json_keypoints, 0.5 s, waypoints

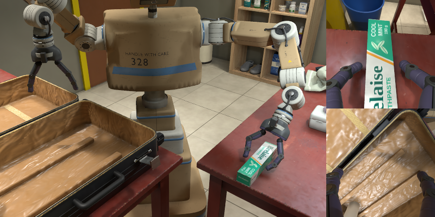R 370 -361 237, 0 0 -100, 0 100 0, 126, tips 0 -74 146, 0 74 147. L 574 301 32, 40 -56 -73, -69 -70 16, 65, tips 0 41 146, 0 -40 146. Camera 1359 -72 689, -87 7 -49, 9 100 -1
{"right": {"points": [369.7, -360.4, 356.7, 369.6, -433.6, 236.8, 369.5, -287.5, 236.6], "thumb": [0.0, -74.4, 146.1], "index": [0.0, 73.7, 146.7]}, "left": {"points": [526.2, 367.9, 119.5, 544.6, 271.4, 38.5, 603.4, 330.9, 25.3], "thumb": [0.0, 41.0, 145.9], "index": [0.0, -40.2, 146.2]}}

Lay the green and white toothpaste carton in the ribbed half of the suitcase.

{"right": {"points": [369.7, -360.2, 356.7, 369.6, -433.4, 236.8, 369.5, -287.3, 236.6], "index": [0.0, 73.6, 146.8]}, "left": {"points": [525.9, 367.9, 119.6, 549.1, 276.3, 37.6, 598.3, 326.1, 26.6], "thumb": [0.0, 32.7, 146.0], "index": [0.0, -32.4, 146.3]}}
